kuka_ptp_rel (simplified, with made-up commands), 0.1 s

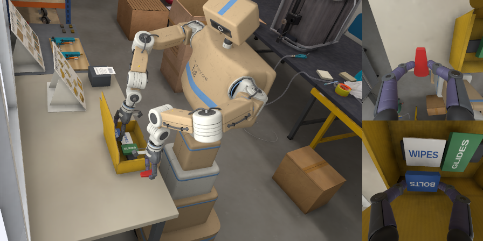R joints 86 -7 -114 70 -64 -11 78, 441 -42 884, 25 0 -97, -1 100 0, 63, tips 0 -40 146, 0 39 146. L joints 99 31 -119 105 -64 0 -107, 373 251 927, 0 0 -100, 2 -100 0, 24, tips 0 17 145, 0 -23 146. Torso joints 582. Base. Camera 772 1043 1942, -41 -67 -62, -91 36 21

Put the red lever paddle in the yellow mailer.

R: PTP_REL {A1 -1.55, A2 -0.60, A3 -0.98, A4 -2.70, A5 1.47, A6 0.14, A7 -1.65}
R: GRIP(48.2)
L: PTP_REL {A1 0.01, A2 0.02, A3 0.01, A4 0.07, A5 -0.01, A6 -0.03, A7 0.04}
L: GRIP(8.7)
